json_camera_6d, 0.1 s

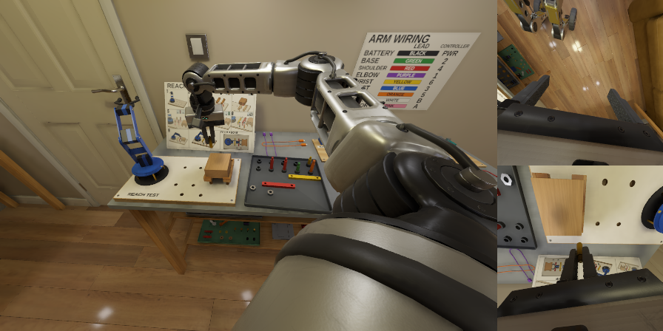R -137 -93 589, -3 62 78, -98 14 -15, 10. L -364 213 -81, 0 77 64, -67 48 -57, 110. Base. Head -48 40. Camera 455, 0 -77 -64
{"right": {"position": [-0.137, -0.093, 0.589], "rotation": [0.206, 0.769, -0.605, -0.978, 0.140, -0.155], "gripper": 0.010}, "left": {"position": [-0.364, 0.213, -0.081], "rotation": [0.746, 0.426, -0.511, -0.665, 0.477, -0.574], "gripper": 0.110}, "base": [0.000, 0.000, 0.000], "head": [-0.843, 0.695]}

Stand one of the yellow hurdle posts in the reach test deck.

{"right": {"position": [-0.192, -0.086, 0.594], "rotation": [0.207, 0.772, -0.602, -0.978, 0.139, -0.158], "gripper": 0.000}, "left": {"position": [-0.364, 0.213, -0.081], "rotation": [0.746, 0.426, -0.511, -0.665, 0.478, -0.573], "gripper": 0.110}, "base": [0.000, 0.000, 0.000], "head": [-0.842, 0.694]}
